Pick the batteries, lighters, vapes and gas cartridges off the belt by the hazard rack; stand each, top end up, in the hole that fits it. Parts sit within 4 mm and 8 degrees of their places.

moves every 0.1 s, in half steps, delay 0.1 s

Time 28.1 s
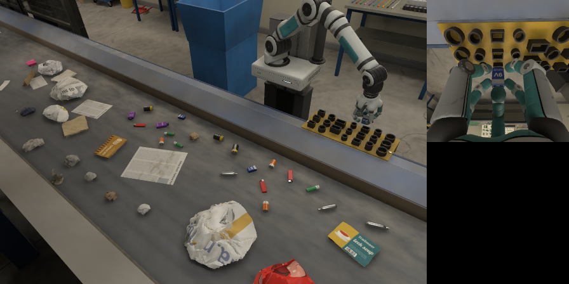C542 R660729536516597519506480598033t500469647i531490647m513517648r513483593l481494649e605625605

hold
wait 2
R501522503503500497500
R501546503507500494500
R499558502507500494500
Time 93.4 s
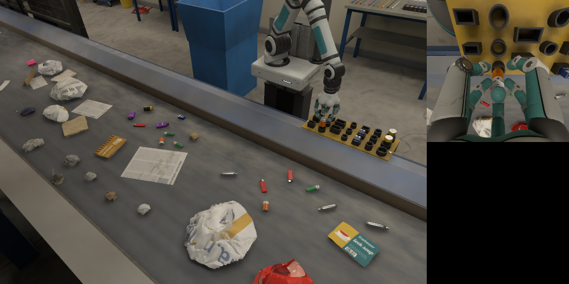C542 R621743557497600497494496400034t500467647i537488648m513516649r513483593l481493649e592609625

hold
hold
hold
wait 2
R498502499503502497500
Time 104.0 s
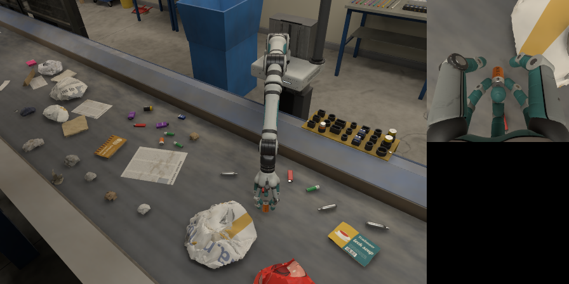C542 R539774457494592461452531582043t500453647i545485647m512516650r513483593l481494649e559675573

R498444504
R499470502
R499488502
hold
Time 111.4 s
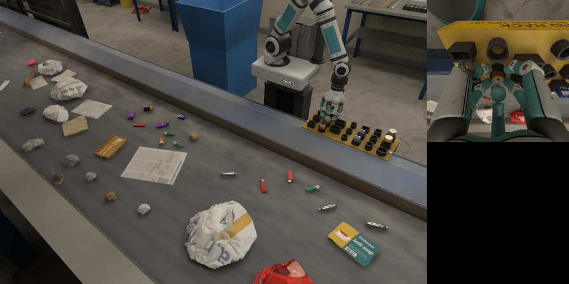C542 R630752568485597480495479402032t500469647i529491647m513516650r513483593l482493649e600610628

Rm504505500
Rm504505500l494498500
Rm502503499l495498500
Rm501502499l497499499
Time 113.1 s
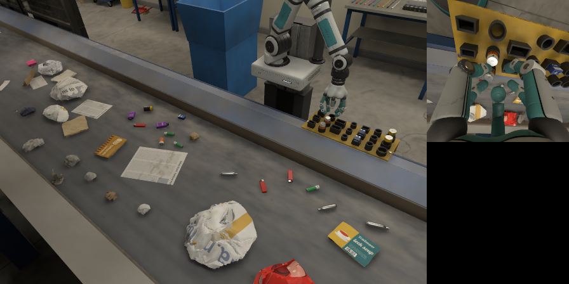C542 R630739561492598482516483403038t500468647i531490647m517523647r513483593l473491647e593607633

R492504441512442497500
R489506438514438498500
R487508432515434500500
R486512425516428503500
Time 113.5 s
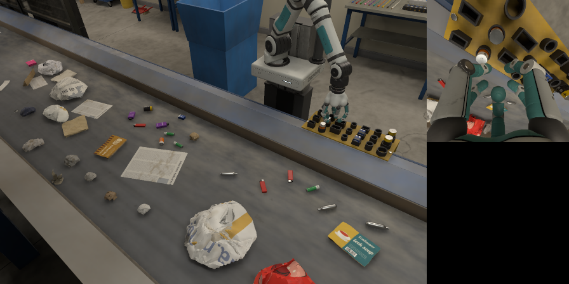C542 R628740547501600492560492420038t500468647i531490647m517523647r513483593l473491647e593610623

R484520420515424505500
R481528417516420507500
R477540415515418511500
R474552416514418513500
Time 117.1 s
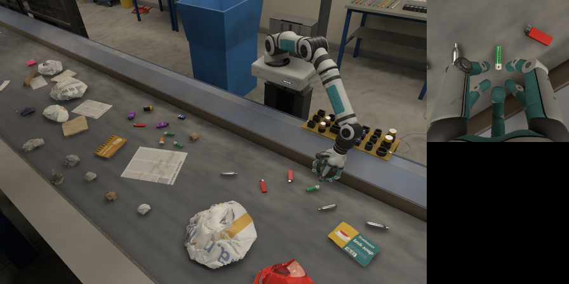C542 R608777491468594490556527578038t500463647i535489647m513519647r513483593l478493647e602662579

R473556497
R485550500
R493538501
R498524504
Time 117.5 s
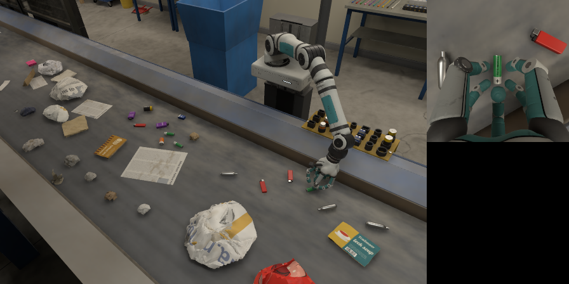C542 R603789489467594490556528578038t500463647i535489647m513519647r513483593l478493647e600670576

R501514503
R501504503498500499500
hold
Rm501500500
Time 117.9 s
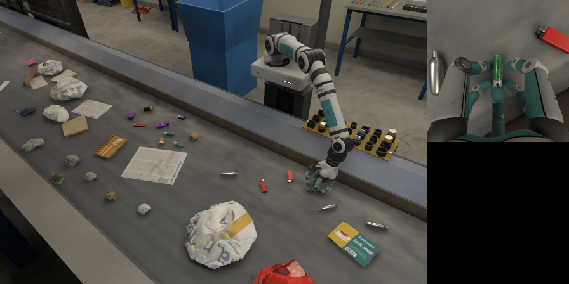C542 R603793489467594490556528578038t500463647i535489647m513518647r513483593l478493647e600673575

hold
Rm496494500l506502500
Rm496495500
Rm496494500l506502500
Rm495493498l507503499
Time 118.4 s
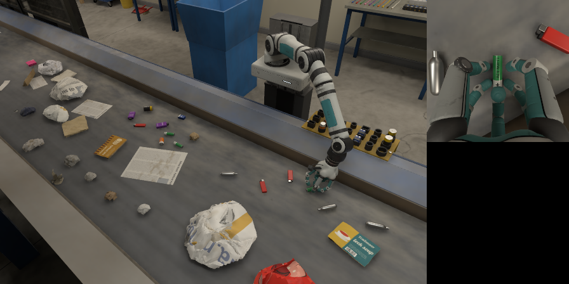C542 R602793489467594490556528578036t500463647i535489647m512516647r513483593l481494647e600673575

Rm494492497l508503498
Rm493491495l508503498
Rl509504497
Rl510505496
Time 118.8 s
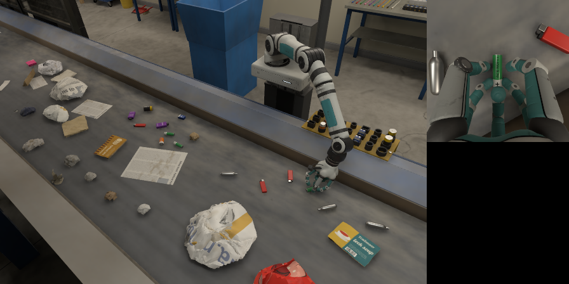C542 R603793489467594490556528578032t500463647i535489647m509511647r513483593l485494648e600673575

Rm494495496l510505495
Rm493495496
hold
hold
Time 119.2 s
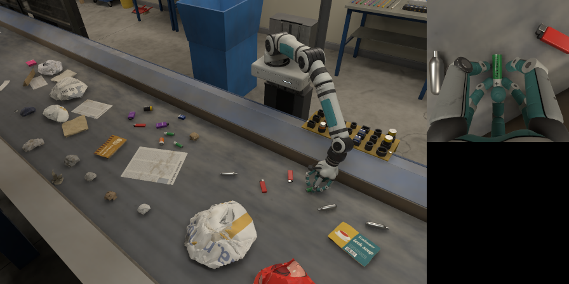C542 R603793489467594490556528578032t500463647i535489647m509510647r513483593l485494649e600673575

hold
R498482504501508498500
R497468503502520496500
R496468498501542494500
R494480499500560489500
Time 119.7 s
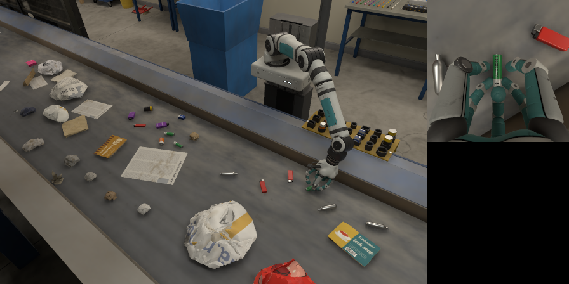C542 R602790489468594493561527574032t500463647i535489647m509510647r513483593l485494649e599672575

R491488500499572487500
R491490500498580486500
R490492502494582484500
R490492502491582485500
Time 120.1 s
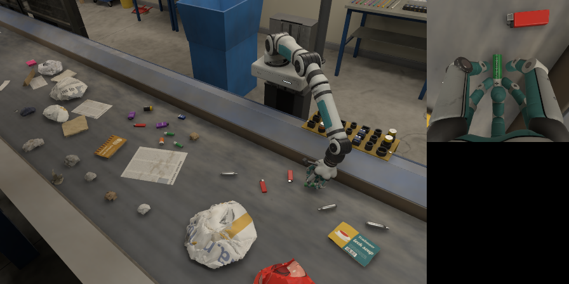C542 R601787489477597507592520533032t500463647i535489647m509510647r513483593l485494649e595678573

R490494502491582487500
R490494502489580486500
R490494502487580490500
R491494505486582492500
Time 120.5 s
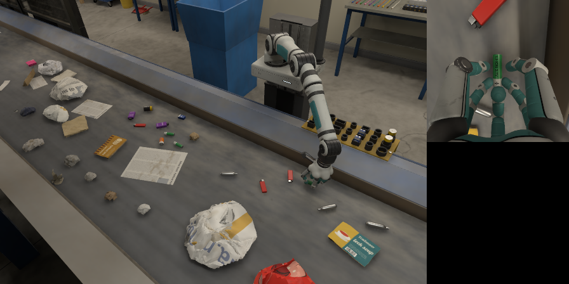C542 R599787489493599509595510472032t500463647i535489647m509510647r513483593l485494649e589675572

R491496505489582495500
R492494503494582499500
R492498503503582499500
R491498500510582498500
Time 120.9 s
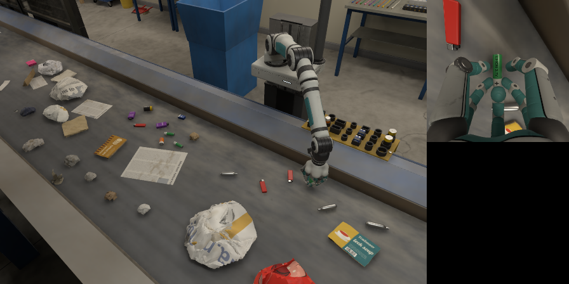C542 R598786489500600503561503421032t500463647i535489647m509510647r513483593l485494649e587669573

R489500500513582495500
R491500500514582493500
R492500503513582491500
R491498505512582488500
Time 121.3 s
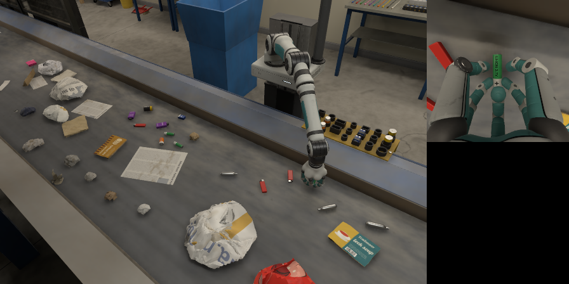C542 R596787489507599510504510401032t500463647i535489647m509510647r513483593l485494649e583675572

R489500504508580486500
R489502504507580485500
R491504505505582485500
R489504504503580484500
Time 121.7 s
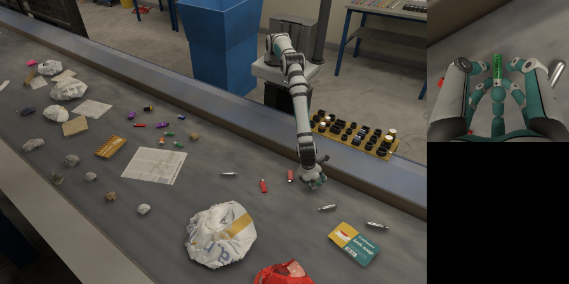C542 R595787489521597510454518413032t500463647i535489647m509510647r513483593l485494649e578674571

R491510505501564487500
R494516504500546491500
R498522504498526495500
R499520502498510495500
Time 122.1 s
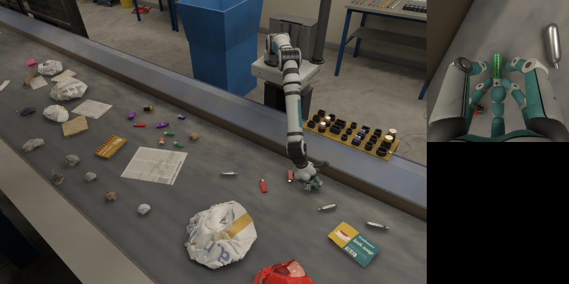C542 R593790489533594496417527451032t500463647i535489647m509510647r513483593l485494649e574669573

R498514504498500486500
R496506505496498474500
R493504506494500464500
R493504506491500456500
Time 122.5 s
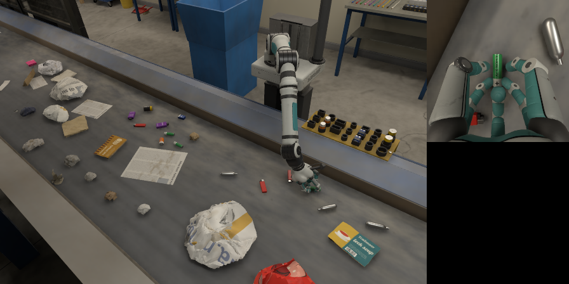C542 R593793489540591493417533455032t500463647i535489647m510510647r513483593l486494649e570672572

R493504506490500454500
R493504506490498454500
R494504504493498457500
R494502504494500464500
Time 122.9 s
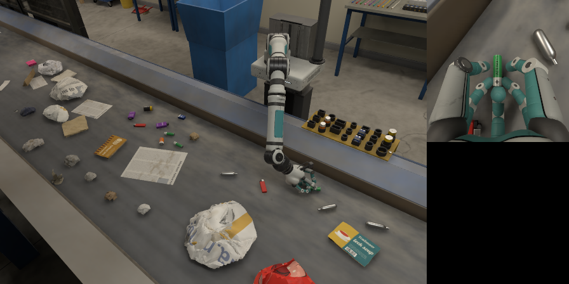C542 R592794489569571488433557452032t500463647i535489647m510509647r513483593l486493648e561680572

R498500505496500480500
R500496504497500492500
R500478504
R500458504
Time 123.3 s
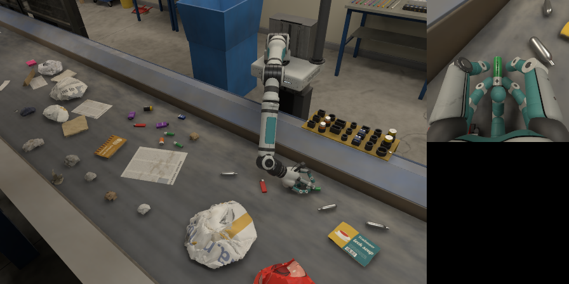C542 R592794489580559486443565450032t500463647i535489647m510510647r513483593l486493648e557688572

R499432502
R501420503
R501426503
R500444504
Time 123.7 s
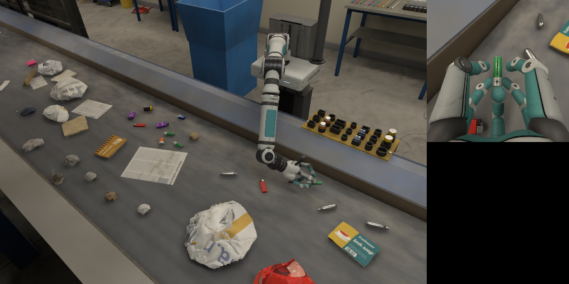C542 R592781489580559486443565450032t500463647i535489647m510510648r513483593l486494649e557676573

R499468502
R499486502
hold
hold
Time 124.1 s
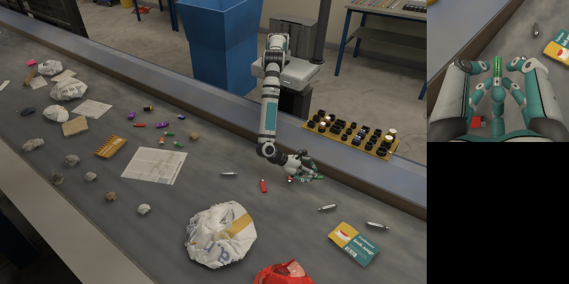C542 R592774489580559486443565450032t500463647i535489647m510510648r513483593l486494649e558670574

R515482516501494507500
R531462527502488519500
R552442541503482532500
R565432556502476543500
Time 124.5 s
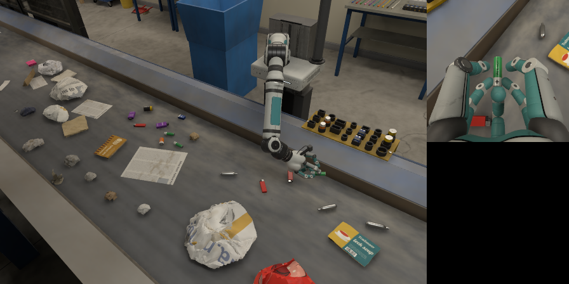C542 R596769493575566491440561448032t500463647i535489647m510510648r513483593l486494649e561664575

R576422565502472554500
R580416569500468559500
R581414572497468560500
R582418575494468561500
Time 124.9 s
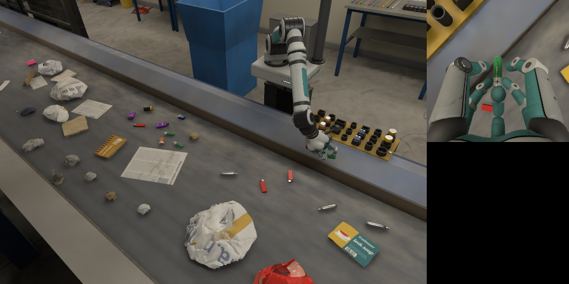C542 R610756505549587503434539436032t500463647i535489647m510510648r513483593l486494649e577640585

R583420577489468563500
R584424580484468563500
R586440585480466563500
R587460588476466562500
